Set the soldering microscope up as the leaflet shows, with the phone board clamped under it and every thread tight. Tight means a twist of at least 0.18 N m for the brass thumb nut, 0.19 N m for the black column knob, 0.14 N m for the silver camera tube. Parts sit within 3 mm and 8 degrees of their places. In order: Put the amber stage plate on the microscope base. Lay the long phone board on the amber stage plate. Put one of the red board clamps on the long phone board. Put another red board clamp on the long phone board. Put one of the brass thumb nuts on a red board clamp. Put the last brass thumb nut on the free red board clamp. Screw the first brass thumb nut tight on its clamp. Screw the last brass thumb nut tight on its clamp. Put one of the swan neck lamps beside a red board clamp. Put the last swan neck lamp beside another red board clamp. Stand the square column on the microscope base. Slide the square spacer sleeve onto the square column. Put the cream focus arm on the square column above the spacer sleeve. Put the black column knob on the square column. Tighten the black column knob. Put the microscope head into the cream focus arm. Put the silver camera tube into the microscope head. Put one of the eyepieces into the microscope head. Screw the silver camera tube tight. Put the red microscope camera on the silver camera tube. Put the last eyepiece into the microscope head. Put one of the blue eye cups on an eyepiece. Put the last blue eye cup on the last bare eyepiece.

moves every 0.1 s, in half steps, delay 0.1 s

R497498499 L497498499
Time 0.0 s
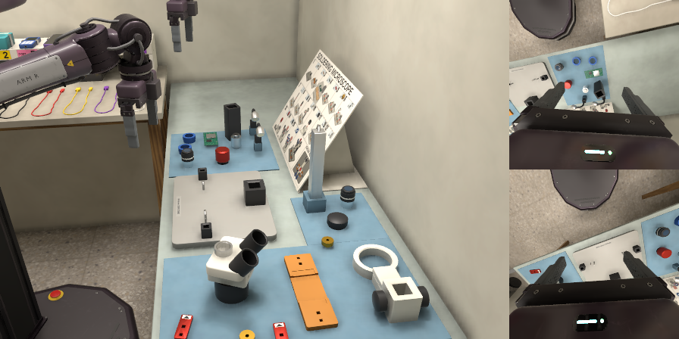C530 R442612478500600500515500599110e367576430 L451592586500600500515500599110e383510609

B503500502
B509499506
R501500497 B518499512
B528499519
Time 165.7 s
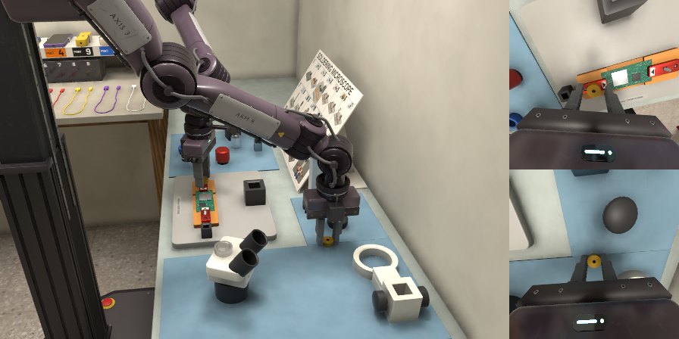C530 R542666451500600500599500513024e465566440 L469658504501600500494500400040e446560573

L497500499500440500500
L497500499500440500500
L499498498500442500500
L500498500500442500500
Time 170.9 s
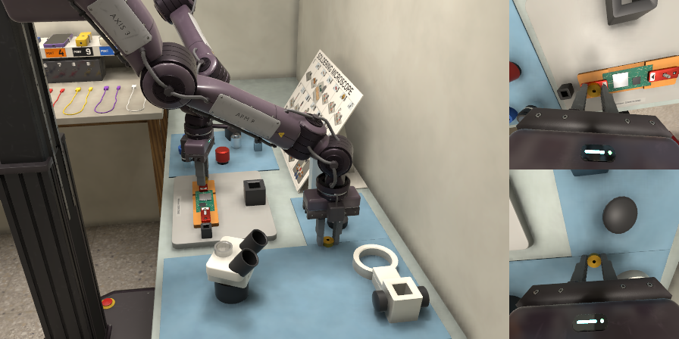C530 R542666451500600500599500513024e465566440 L469658504501600499464500407025e450558573

L497498499500574500500
L497498499501576502500
L497498499503576501500
L497498499502574499500
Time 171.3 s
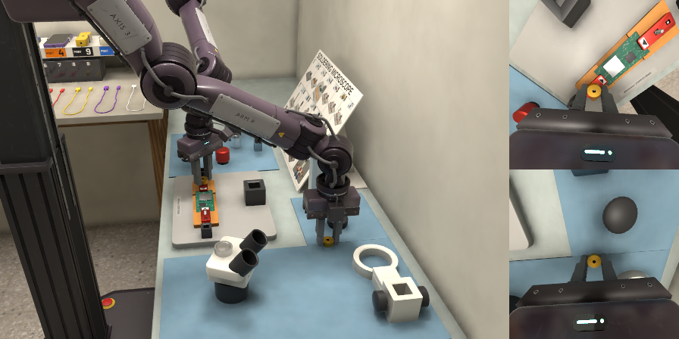C530 R542666451500600500599500513024e465567440 L468658504500600500419500442025e457554572

L497498499500574500500
L497498499500574500500
L498498501500574500500
L498498501500574500500
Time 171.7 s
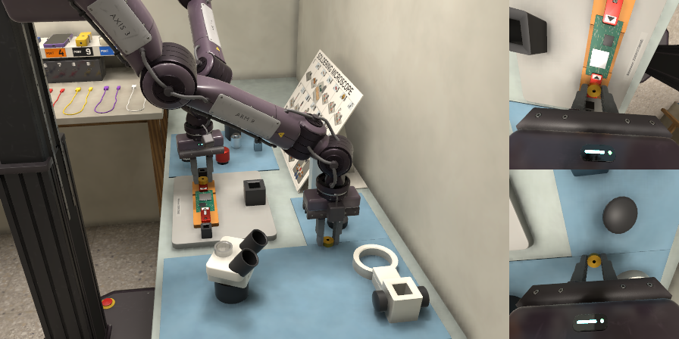C530 R542666451500600500599500513024e465567440 L468658504500600499400500496025e464549570

L500498500502576499500
L500498500502576499500
L500498500502574499500
L500498500500574500500
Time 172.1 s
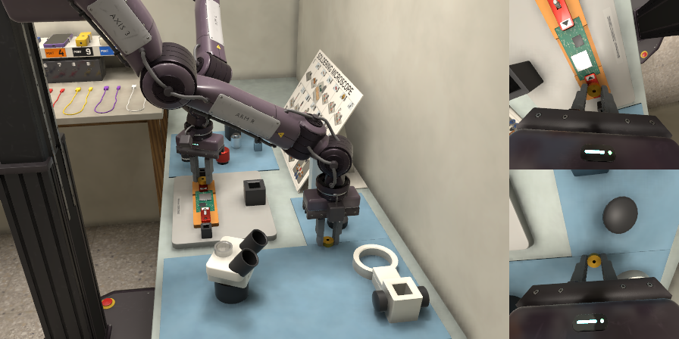C530 R542666451500600500599500513024e465567440 L468658504500600500414500552025e471544566

L499498498500574500500
L500498500502564499500
L500498500502536499500
hold
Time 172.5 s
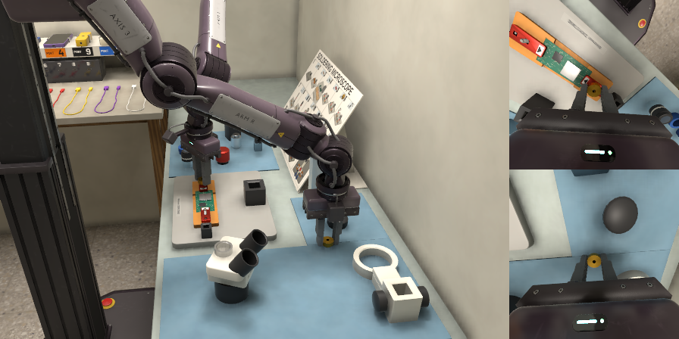C530 R542666451500600500599500513024e465567440 L468658504500600500439500580025e476539562

hold
L498498501500500500515
hold
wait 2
L497500499
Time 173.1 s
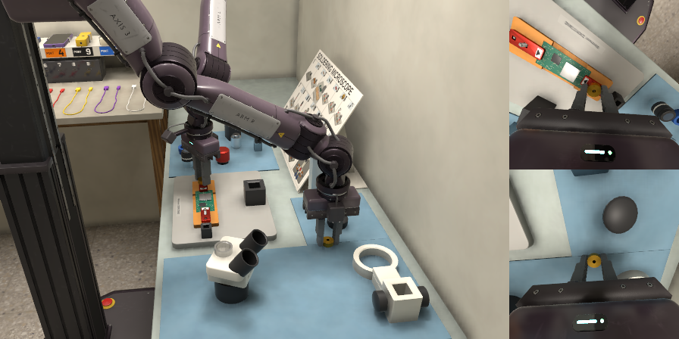C530 R542666451500600500599500513024e465566440 L469658504500600500440500580038e476539562

hold
hold
hold
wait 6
L499498498500492500500
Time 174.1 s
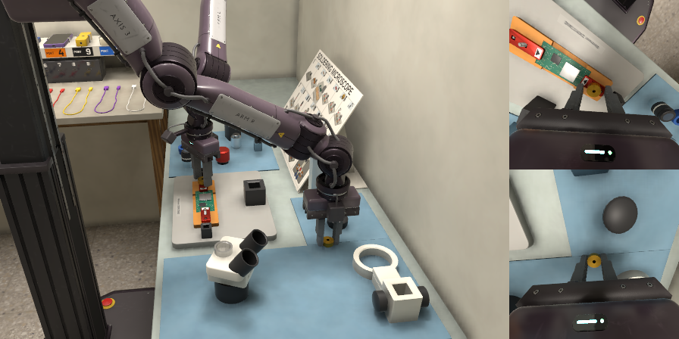C530 R542666451500600500599500513024e465567440 L468658504500600500440500580040e476539562

L499498498500470500500
L498498501500448500500
L498500501500440500500
L498500501500440500500
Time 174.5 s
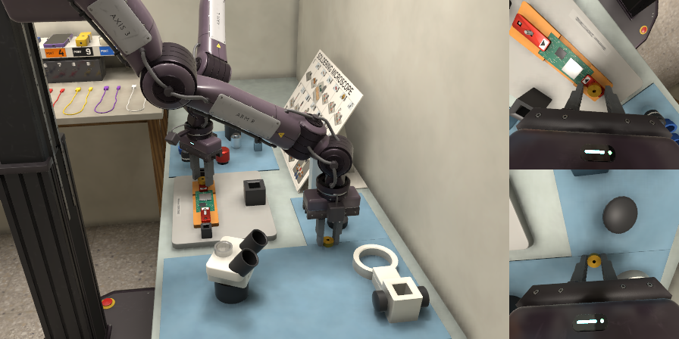C530 R542666451500600500599500513024e465567440 L468658504500600500420500560040e473542564

L498500501500440500500
L500500500499440498500
L497498499499442498500
L497498499500442500500
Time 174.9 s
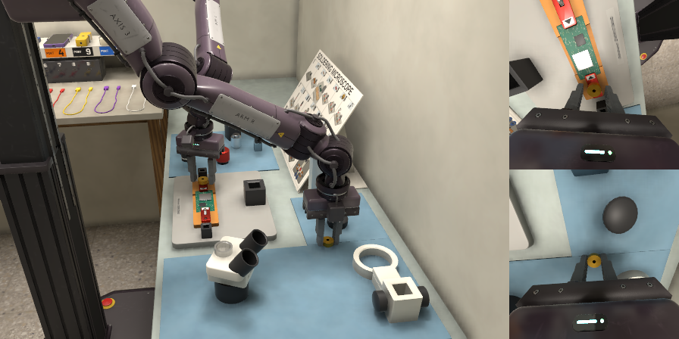C530 R542666451500600500599500513024e465567440 L468658504501600499401501512040e467546568

L499500498500440500500
L500500500500440500500
L497498499500442500500
L497498499500442500500
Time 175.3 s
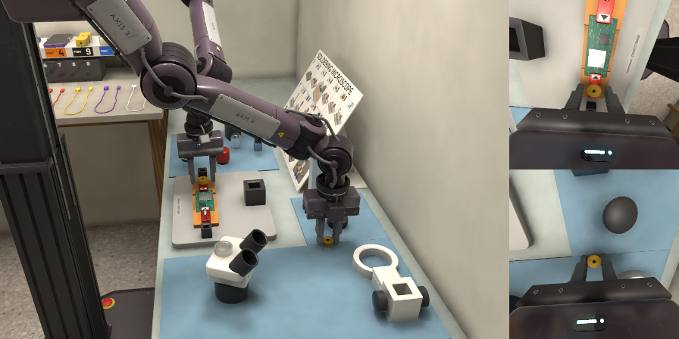C530 R542666451500600500599500513024e465567440 L468658504500600500404500472040e462550570

L499500498500440500500
L500500500502440499500
L499498498499440498500
L499498498499440498500
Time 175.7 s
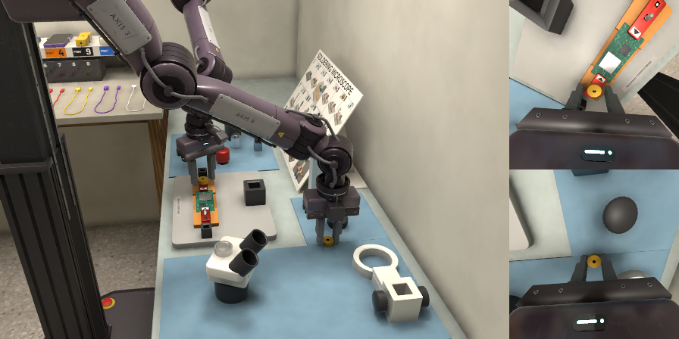C530 R542666451500600500599500513024e465566440 L469658504501600500427500432040e456554572

L497500499500442500500
L497500499500442500500
L499500498500440500500
L499498498500440500500
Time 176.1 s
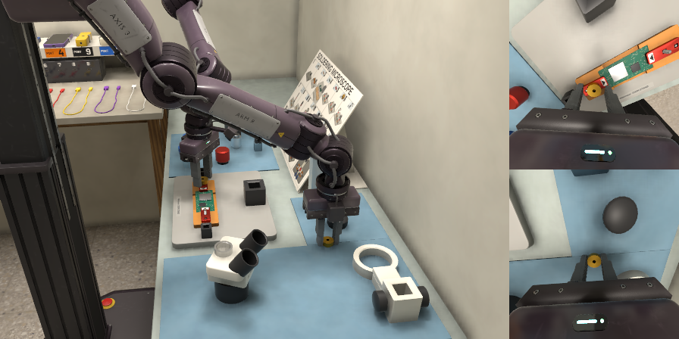C530 R542666451500600500599500513024e465566440 L468658504501600500471500404040e451557573

L498498501500442500500
L498500501499442498500
L499500498499440498500
L499498498500440500500
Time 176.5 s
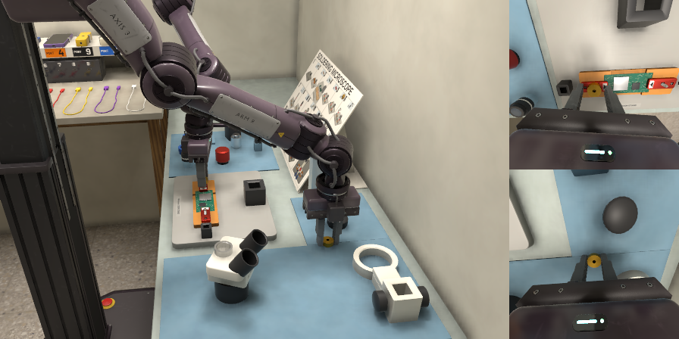C530 R542666451500600500599500513024e465566440 L468658504501600500511500401040e444561573

L497498499500440500500
L497500499500440500500
L499500498500450500500
L499500498500472500500
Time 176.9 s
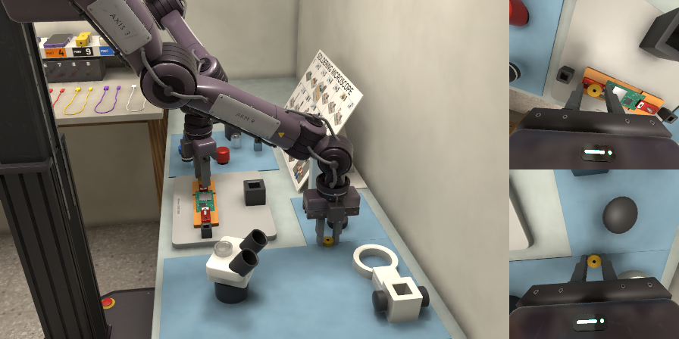C530 R542666451500600500599500513024e465566440 L468658504501600500554500416040e438564572

hold
hold
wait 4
L499498498500500500493
hold
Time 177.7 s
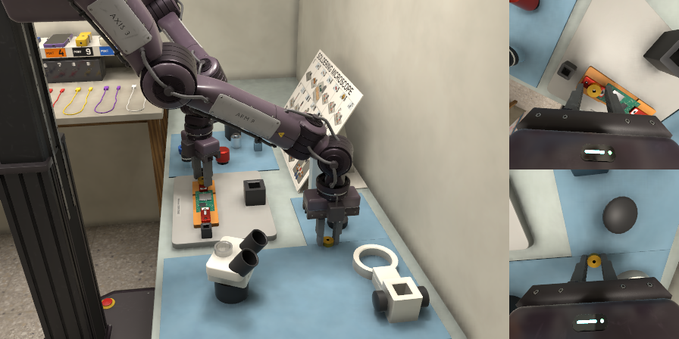C530 R542666451500600500599500513024e465566440 L468658504501600500560500420040e438564572

hold
L498500501500500500504
L497500499500500500493
hold
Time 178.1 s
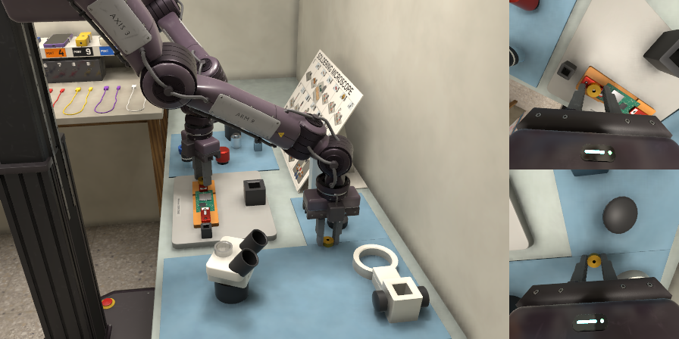C530 R542666451500600500599500513024e465566440 L468658504500600500560500420034e438564572

hold
L500498500502500499504
L500498500502500499493
hold
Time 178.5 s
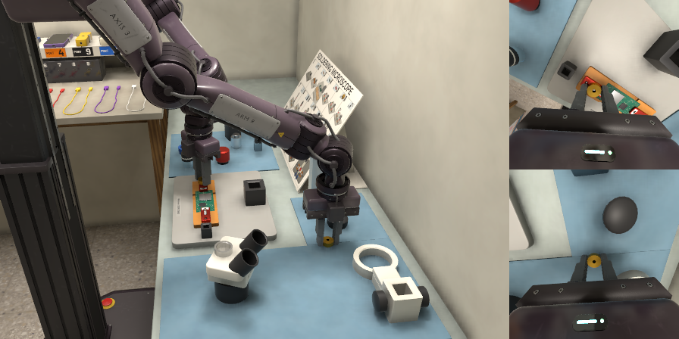C530 R542666451500600500599500513024e465566440 L469658504501600501560500420027e438564572

hold
L497500499500500500493
hold
L499500498500500500493
hold
L499500498500500500504
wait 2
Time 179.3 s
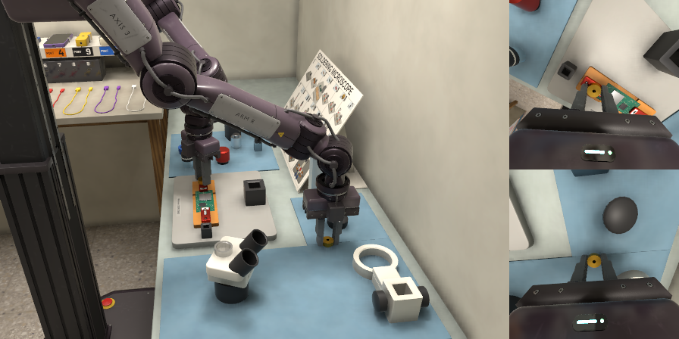C530 R542666451500600500599500513024e465566440 L469658504501600501560500420025e438564572

hold
L497498499
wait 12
L499498498500510500500
L499498498500540500500
L499498498500566500500
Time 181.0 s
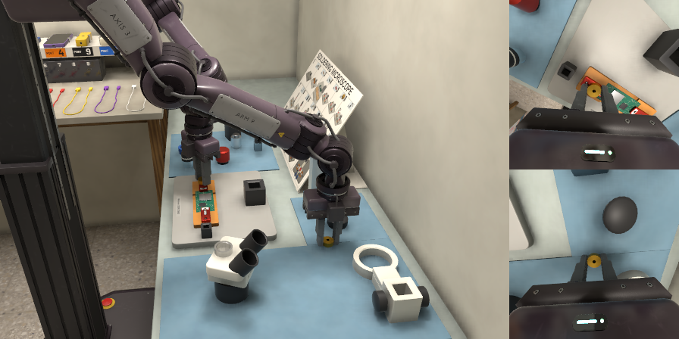C530 R542666451500600500599500513024e465566440 L469658504501600500554500416025e440563572

L499498498500576500500
L499498498500578500500
L497498499500576500500
L497498499500576500500
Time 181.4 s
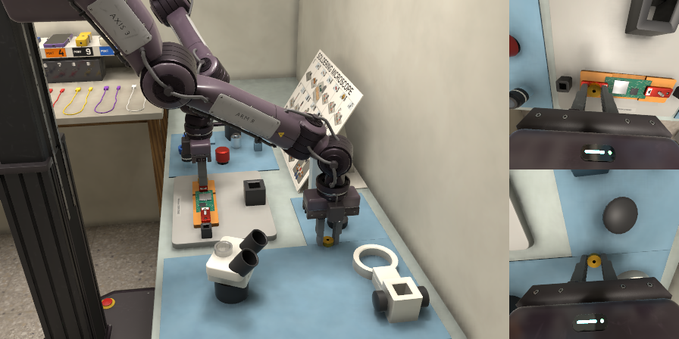C530 R542666451500600500599500513024e465566440 L469658504501600500499500400025e448559573

L497498499500578500500
L497498499500576500500
L497498499502576499500
L497500499502578499500
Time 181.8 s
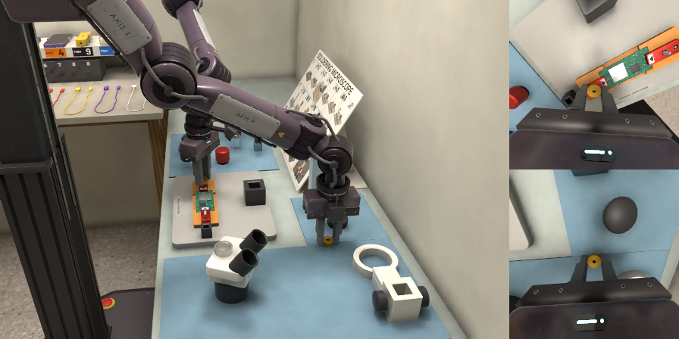C530 R542666451500600500599500513024e465567440 L469658504501600500443500418025e456554572

L499498498500578500500
L499498498501576502500
L499498498503576501500
L499498498500576500500
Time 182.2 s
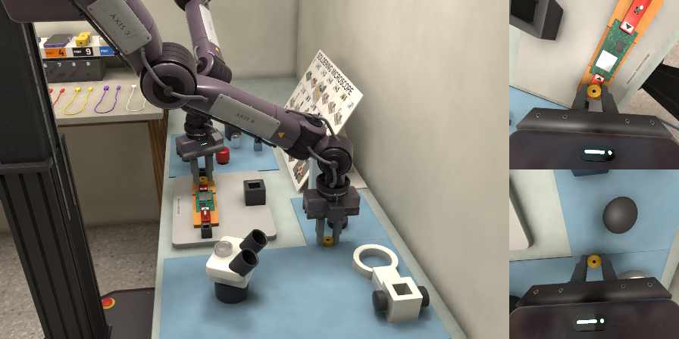C530 R542666451500600500599500513024e465567440 L468658504500600500407500464025e463550569

L499498498500576500500
L499498498500576500500
L499498498500578500500
L499498498500578500500
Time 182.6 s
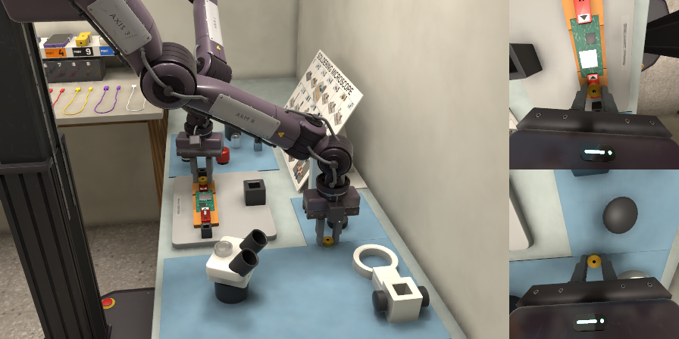C530 R542666451500600500599500513024e465567440 L468658504500600500405500531025e470544566

L499498498500576500500
L499500498502576499500
L497500499502566499500
L499498498500538500500
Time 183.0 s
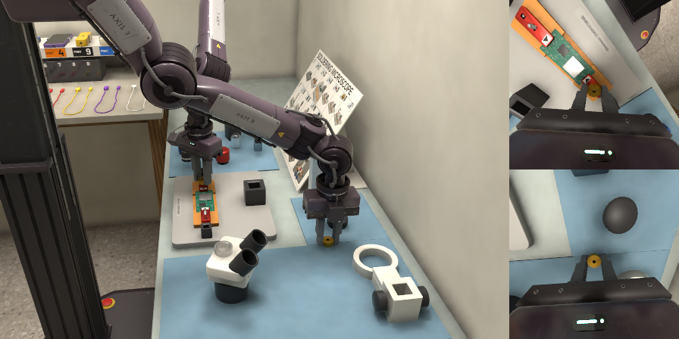C530 R542666451500600500599500513024e465566440 L468658504501600500436500577025e477539561

hold
hold
L497498499500500500514
hold
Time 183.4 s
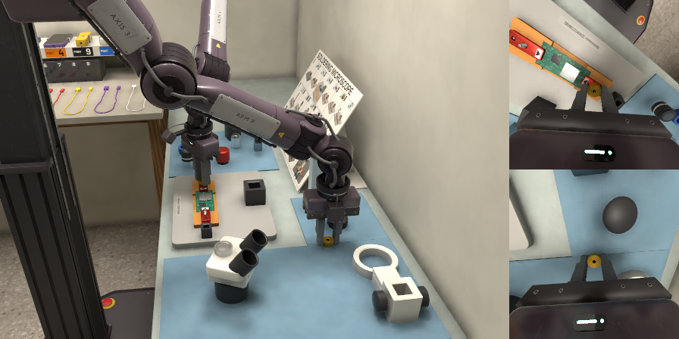C530 R542666451500600500599500513024e465567440 L468658504500600500440500580025e477539560

hold
hold
hold
L500500500
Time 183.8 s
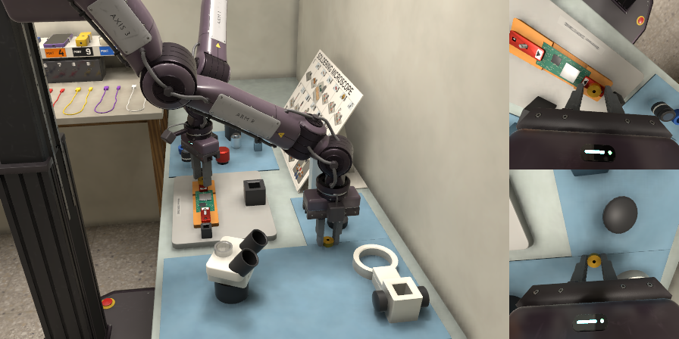C530 R542666451500600500599500513024e465567440 L468658504500600500440500580039e477538560

hold
hold
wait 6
L498500501500492500500
L498500501500470500500
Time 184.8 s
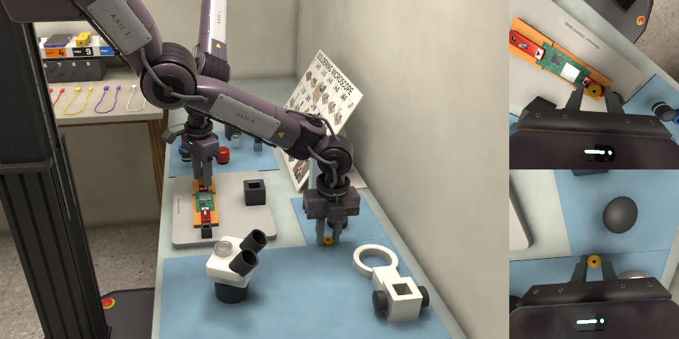C530 R542666451500600500599500513024e465567440 L468658504500600500438500579039e477539561

L498498501500448500500
L497498499500440500500
L498500501500440500500
L500500500499440498500
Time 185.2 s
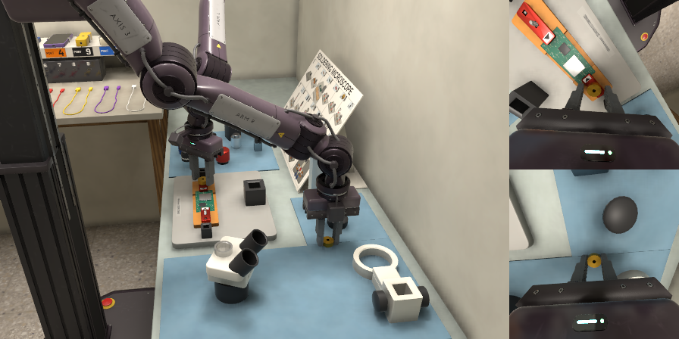C530 R542666451500600500599500513024e465567440 L468658504500600500414500551039e473543565

L497498499499440498500
L497498499500442500500
L499500498500442500500
L500500500500440500500
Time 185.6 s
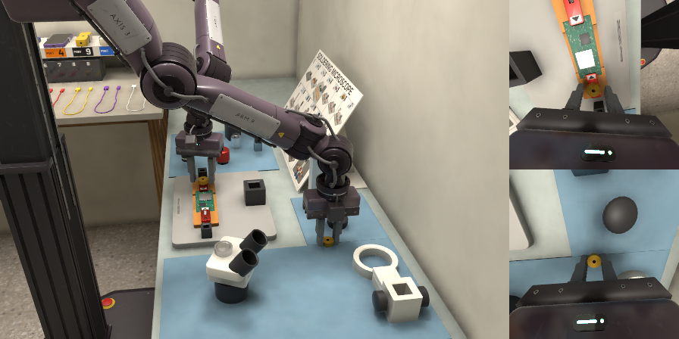C530 R542666451500600500599500513024e465567440 L468658504500600500400500501039e467547568

L498500501500440500500
L500500500500440500500
L500498500500442500500
L499498498499442498500
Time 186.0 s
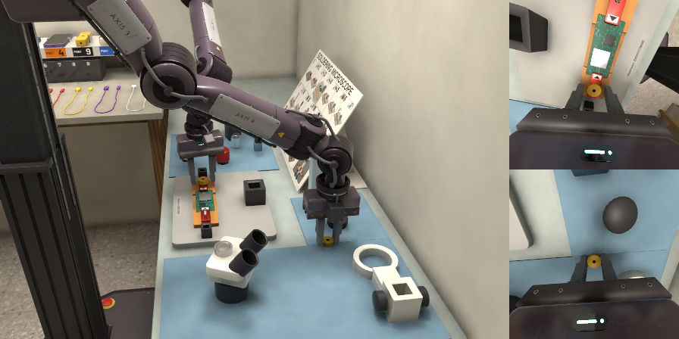C530 R542666451500600500599500513024e465567440 L469658504500600500408500461039e462550570

L496500498499440498500
L497500499500440500500
L499498498500440500500
L499498498500440500500
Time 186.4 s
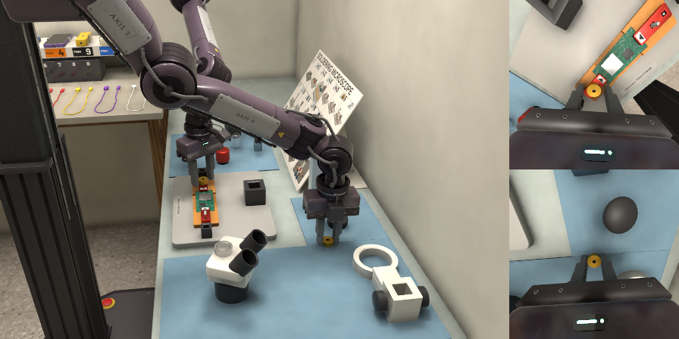C530 R542666451500600500599500513024e465566440 L469658504501600499435500424039e456554572

L497500499500442500500
L498500501500442500500
L499498498500440500500
L499498498500440500500
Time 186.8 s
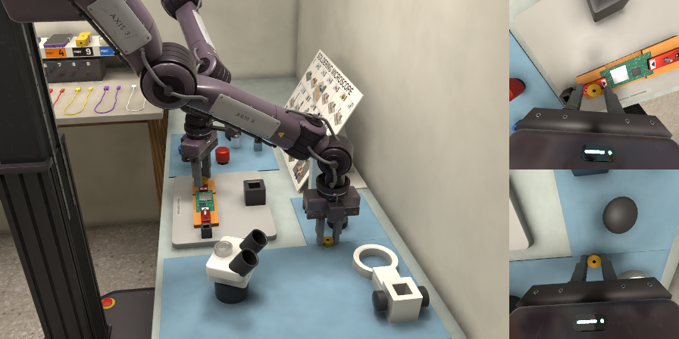C530 R542666451500600500599500513024e465566440 L468658504500600500482500402039e450558573

L497500499500442500500
L498500501501442497500
L500500500501440497500
L499498498500440500500
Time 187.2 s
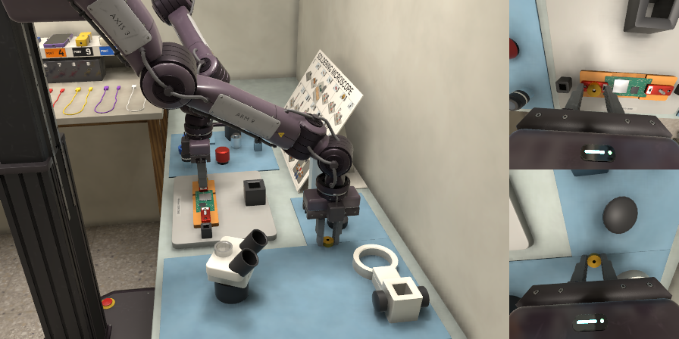C530 R542666451500600500599500513024e465566440 L468658504501600500522500402039e444561573

L499498498500440500500
L499500498500448500500
L499500498500472500500
hold
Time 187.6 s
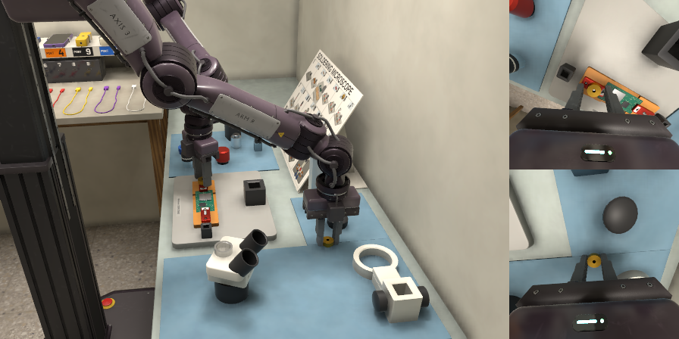C530 R542666451500600500599500513024e465566440 L468658504501600500559500420039e439563572

hold
hold
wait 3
L498498501500500500493
hold
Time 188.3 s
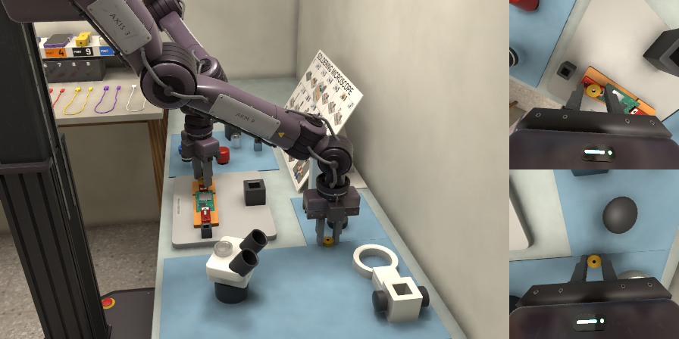C530 R542666451500600500599500513024e465566440 L469658504501600500560500420039e439563572

L497500499
L497500499500500500504
L499500498500500500493
hold
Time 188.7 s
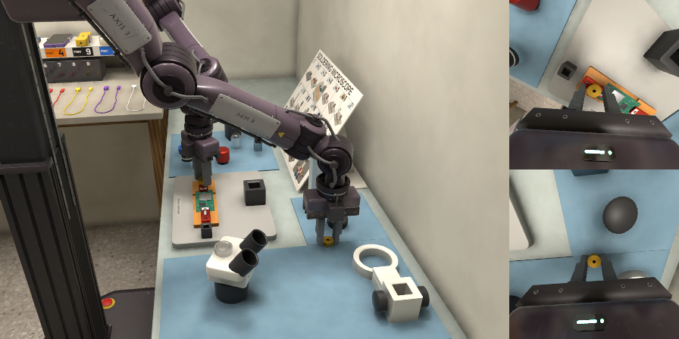C530 R542666451500600500599500513024e465566440 L468658504501600500560500420032e439563572

hold
L497498499
L497498499500500500493
hold
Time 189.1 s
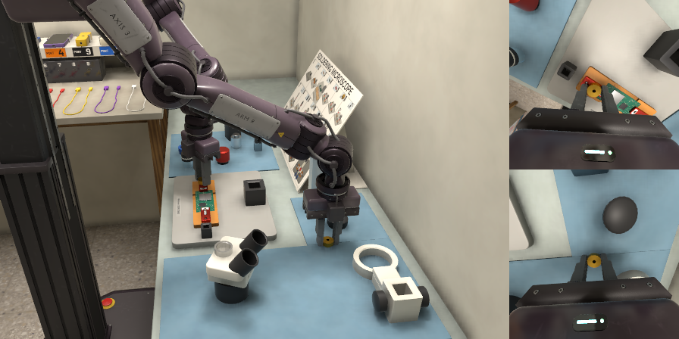C530 R542666451500600500599500513024e465566440 L468658504501600500560500420025e439563572

L499498498500500500493
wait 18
L497498499499510498500
L499498498499540498500
L499498498500566500500
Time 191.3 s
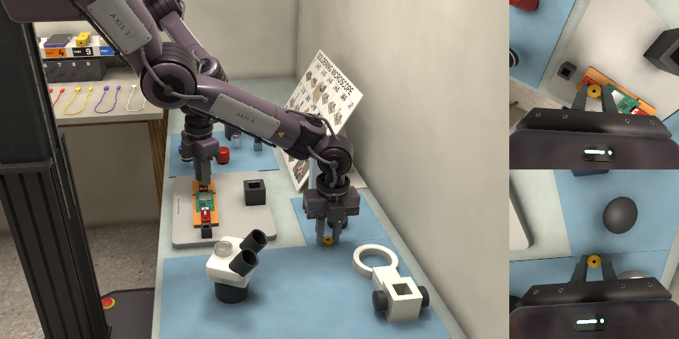C530 R542666451500600500599500513024e465566440 L468658504501600500554499416025e441562573

L499498498500576500500
L499498498502578499500
L497498499502578499500
L497498499500576500500
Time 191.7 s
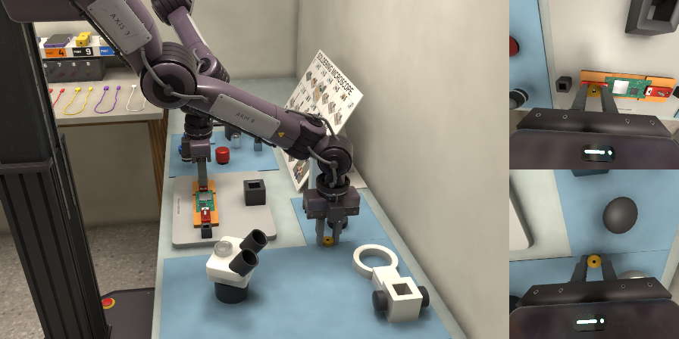C530 R542666451500600500599500513024e465566440 L468658504501600500491500400025e449558573

L497498499500576500500
L497498499502576499500
L497498499502576499500
L497498499501578502500
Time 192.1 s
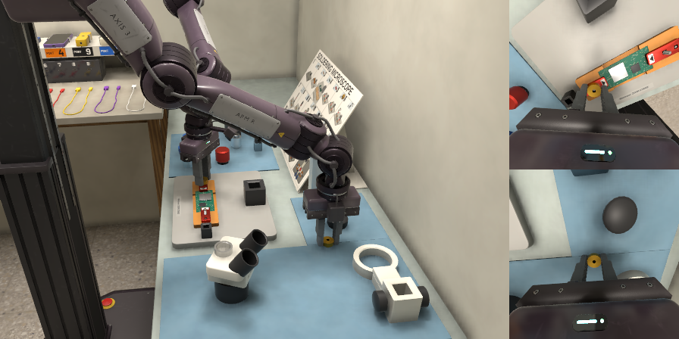C530 R542666451500600500599500513024e465567440 L468658504501600499443500418025e457554572

L497498499501578502500
L497498499500576500500
L497498499500576500500
L497498499502578499500
